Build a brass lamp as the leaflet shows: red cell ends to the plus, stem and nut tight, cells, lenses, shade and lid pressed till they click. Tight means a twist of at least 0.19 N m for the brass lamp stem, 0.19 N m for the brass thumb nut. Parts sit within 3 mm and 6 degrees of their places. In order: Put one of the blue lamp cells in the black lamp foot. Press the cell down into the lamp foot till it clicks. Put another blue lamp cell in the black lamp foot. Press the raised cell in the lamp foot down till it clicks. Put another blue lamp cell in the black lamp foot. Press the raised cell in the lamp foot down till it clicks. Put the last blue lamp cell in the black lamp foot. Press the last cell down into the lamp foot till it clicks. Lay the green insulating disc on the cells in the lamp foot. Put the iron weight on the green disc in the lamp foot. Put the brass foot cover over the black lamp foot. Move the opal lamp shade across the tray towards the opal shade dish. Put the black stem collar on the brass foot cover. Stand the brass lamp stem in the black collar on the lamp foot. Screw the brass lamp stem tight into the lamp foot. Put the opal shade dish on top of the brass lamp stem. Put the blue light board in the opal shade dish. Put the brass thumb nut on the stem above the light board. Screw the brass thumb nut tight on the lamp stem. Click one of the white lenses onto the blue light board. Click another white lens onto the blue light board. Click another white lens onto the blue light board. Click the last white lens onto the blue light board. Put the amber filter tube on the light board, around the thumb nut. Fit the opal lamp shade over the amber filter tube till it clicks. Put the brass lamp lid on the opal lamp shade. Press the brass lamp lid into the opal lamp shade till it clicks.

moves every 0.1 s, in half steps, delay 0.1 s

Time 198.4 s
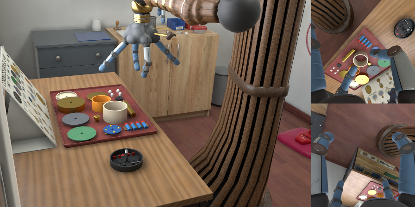C525 R515597755500600500509500400196t500390679i609500679m500609679r391500679e585468805 L493610559500600500535500406057t500538679i646500657m500462679r354500657e558539478

R502540500e496544500 L502542498e498542500
R502542500e498544500 L502542498e498542500
R502540498e496542500 L502540500e498542500
R502538498e496542500 L504540500e498542502
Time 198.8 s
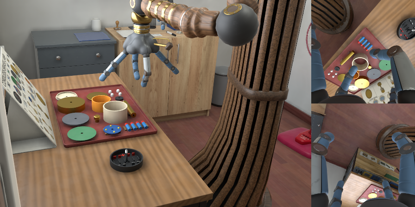C525 R515606755500600500509500400196t500390679i609500679m500609679r391500679e585477805 L493619559500600500535500406057t500538679i646500657m500462679r354500657e558548478

R502538498e498540500 L504540498e500542500
R502542498e498544500 L502542498e500544500
R502542498e498544500 L502542500e498544502
R502540500e498542500 L502542500e498542502
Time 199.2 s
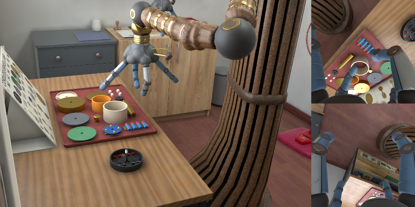C525 R515615755500600500509500400196t500390679i609500679m500609679r391500679e585487805 L493628559500600500535500406057t500538679i646500657m500462679r354500657e558557478

R502538500e498540500 L502538498e498540500
R504540498e498542500 L502538498e498540500
R504536498e498540500 L502538498e498540500
R502530500e498534498 L502532500e496538500
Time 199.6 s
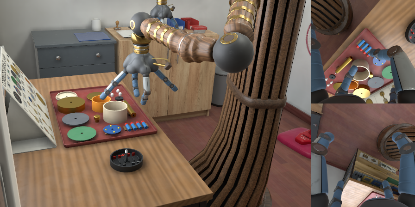C525 R515624755500600500509500400196t500390679i609500679m500609679r391500679e585496805 L493637559500600500535500406057t500538679i646500657m500462679r354500657e558567478

R502524500e498526498 L502524500e496532500
R502516498e498518500 L502516500e498520500
L502508498e498508500
hold
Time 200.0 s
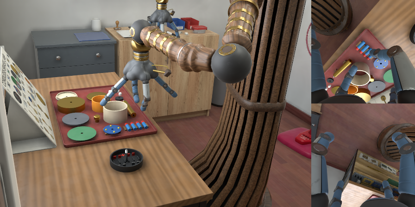C525 R515630755500600500509500400196t500390679i609500679m500609679r391500679e586502804 L493643559500600500535500406057t500538679i646500657m500462679r354500657e558573477

R502500500 L502500500
hold
hold
L502502498
L502516498
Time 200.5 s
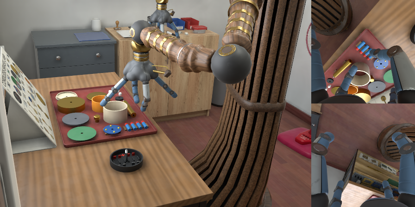C525 R515630755500600500509500400196t500390679i609500679m500609679r391500679e586502804 L493643559500600500535500406057t500538679i646500657m500462679r354500657e558573477

L500530498
L500540500
L500546498
L500540500
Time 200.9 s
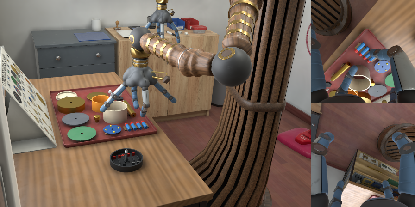C525 R515630755500600500509500400196t500390679i609500679m500609679r391500679e586502804 L493650559501600500535500406057t500538679i646500657m500462679r354500657e558576478

L500530498
L502516500
hold
hold
